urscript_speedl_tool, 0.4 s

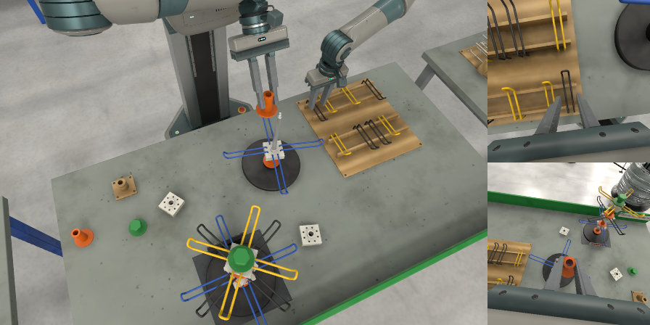R 67 614 506, 20 84 -50, -93 0 -37, 25. L 275 891 725, 0 100 0, -92 0 -40, 38. Base. Camera 944, 1 88 47, 100 -1 0

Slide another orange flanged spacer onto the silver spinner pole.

speedl(in_tool([0.018, -0.049, 0.030, 0.02, 0.00, -0.01]), a=5) # right
rq_move(255) # right
speedl(in_tool([0.002, -0.001, 0.002, 0.00, 0.00, 0.00]), a=5) # left
rq_move(179) # left
set_base([0.000, 0.000, 0.000])
